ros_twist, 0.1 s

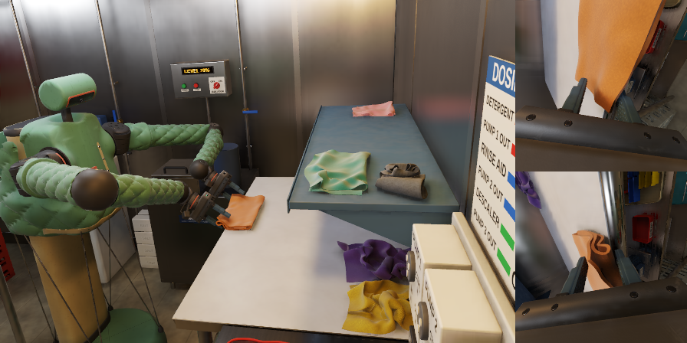R 697 -9 926, 80 12 -58, -58 -9 -81, 45. L 678 214 926, 81 2 -58, -58 -1 -81, 45. Base. Camera 1306 -1340 1646, -30 89 -34, 95 30 -8

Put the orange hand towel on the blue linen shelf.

right_twist: {linear: {x: -0.018, y: 0.001, z: -0.004}, angular: {x: 0.01, y: -0.03, z: 0.00}}
right_gripper: {position: 0.039}
left_twist: {linear: {x: -0.020, y: -0.002, z: 0.000}, angular: {x: 0.01, y: -0.04, z: 0.00}}
left_gripper: {position: 0.039}
cmd_vel: {linear: {x: 0.000, y: 0.000}, angular: {z: 0.00}}
